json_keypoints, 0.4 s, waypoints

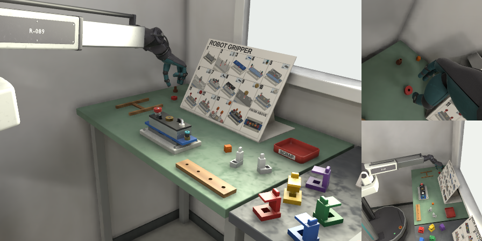R 917 31 79, -1 -1 -100, 95 -32 0, 41, tips 15 20 122, 24 75 123, 6 76 123, -8 32 78, -18 32 70. Base. Camera -317 -879 529, 75 54 -38, 58 -81 0
{"arm": {"points": [918.0, 32.3, 198.7, 888.4, 40.5, 78.8, 946.0, 21.0, 78.7], "thumb": [15.2, 19.6, 121.6], "index": [24.2, 75.1, 122.7], "middle": [6.0, 75.8, 122.6], "ring": [-8.3, 31.8, 78.3], "little": [-18.2, 32.3, 70.4]}, "base": [0.0, 0.0, 0.000]}

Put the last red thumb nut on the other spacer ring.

{"arm": {"points": [916.9, 31.6, 136.0, 888.1, 40.5, 16.0, 946.4, 23.0, 16.1], "thumb": [15.3, 19.5, 121.6], "ring": [-8.3, 31.1, 77.5], "little": [-17.9, 32.7, 70.4]}, "base": [0.2, -0.1, 0.000]}
